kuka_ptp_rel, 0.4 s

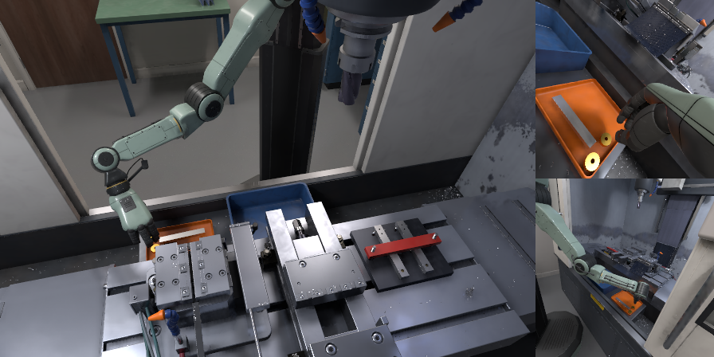R joints 26 40 49 42 -85 -86, 706 -143 833, 5 8 -100, 53 85 9, 12, tips 20 41 149, 31 73 151, 8 71 150, -13 48 80. Torso joints 669. Base. Camera 1119 414 1730, -64 -26 -73, -39 92 2

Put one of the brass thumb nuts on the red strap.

PTP_REL {A1 -1.54, A2 2.20, A3 -10.02, A4 -3.77, A5 5.79, A6 -4.36}
GRIP(36.3)
SET_thumb({thumb_x -0.1, thumb_y -8.6, thumb_z 0.0})
SET_index({index_x 0.0, index_y 7.8, index_z -0.2})
SET_middle({middle_x 0.0, middle_y 8.8, middle_z -0.1})
